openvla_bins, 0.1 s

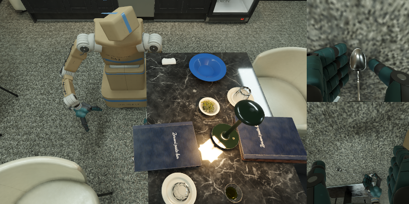R -502 135 1478, 28 56 78, 22 -83 52, 156, tips 0 -96 181, 43 93 184, 14 93 184, -14 93 184, -43 93 184. L -30 245 1722, -3 51 86, -52 -74 42, 50, tips 0 39 180, 43 -36 184, 14 -36 184, -14 -36 184, -43 -36 184. Camera 1630, 2 -51 -86

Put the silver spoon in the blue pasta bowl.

128 128 128 128 128 128 255 128 128 128 128 128 128 128 128 128 128 128 128 128 128 128 128 128 128 128 128 128 68 128 126 128 128 130 128 128 130 128 128 130 128 128 130 128
